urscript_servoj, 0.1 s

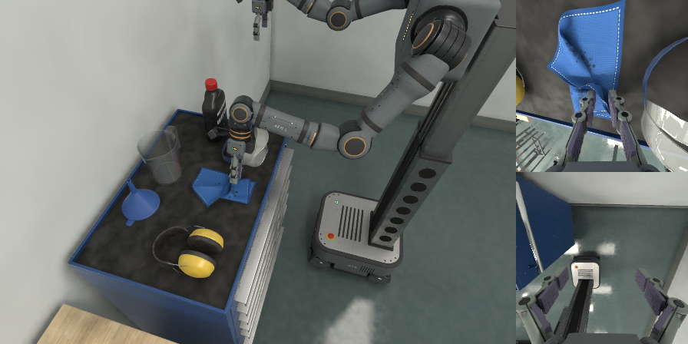R joints 56 0 60 0 -116 0, 641 -216 1141, 0 0 -100, 0 -100 0, 106. L joints 23 20 81 1 -101 -9, 539 418 993, 4 31 -95, -2 -95 -31, 22. Torso joints 878. Camera 284 1013 1789, 18 -61 -77, -96 -29 0
servoj([0.9754, 0.0000, 1.0443, 0.0002, -2.0182, 0.0012]) # right
rq_move(0) # right
servoj([0.4077, 0.3544, 1.4151, 0.0185, -1.7611, -0.1504]) # left
rq_move(202) # left
set_torso([0.878])

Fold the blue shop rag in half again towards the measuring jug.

servoj([0.4148, 0.3566, 1.4292, 0.0199, -1.7816, -0.1528]) # left
